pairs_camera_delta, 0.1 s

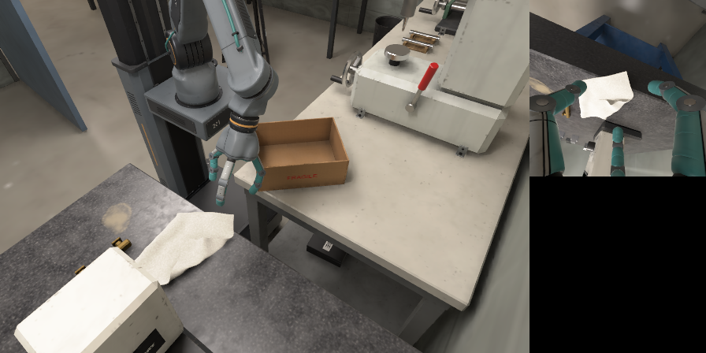R -81 26 777, -23 85 46, 71 48 -52, 98, tips 0 -57 147, 49 28 147, -49 29 147. Camera 771, -3 -68 -73

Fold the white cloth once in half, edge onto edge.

position x=+7 y=+11 z=+19 rotation rx=-7.2 ry=-7.2 rz=+3.7 grip=+2 thumb thumb_x=+0 thumb_y=+0 thumb_z=+0 index index_x=+1 index_y=+1 index_z=+0 middle middle_x=-1 middle_y=+1 middle_z=+0
